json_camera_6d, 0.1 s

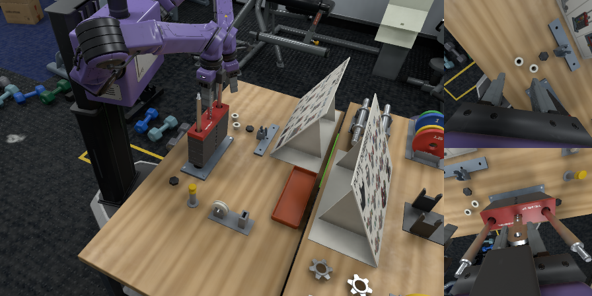R -39 -161 1076, -5 72 69, -45 61 -66, 36. L 37 -247 1291, 12 68 73, 32 66 -67, 50. Base. Camera 1631, 5 -72 -69
{"right": {"position": [-0.039, -0.161, 1.076], "rotation": [0.892, 0.342, -0.295, -0.449, 0.607, -0.656], "gripper": 0.036}, "left": {"position": [0.037, -0.247, 1.291], "rotation": [0.939, -0.314, 0.140, 0.322, 0.665, -0.674], "gripper": 0.050}, "base": [0.000, 0.000, 0.000]}

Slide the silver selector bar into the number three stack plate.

{"right": {"position": [-0.040, -0.159, 1.075], "rotation": [0.892, 0.343, -0.295, -0.449, 0.596, -0.666], "gripper": 0.000}, "left": {"position": [0.036, -0.246, 1.291], "rotation": [0.939, -0.314, 0.139, 0.322, 0.665, -0.674], "gripper": 0.050}, "base": [0.000, 0.000, 0.000]}
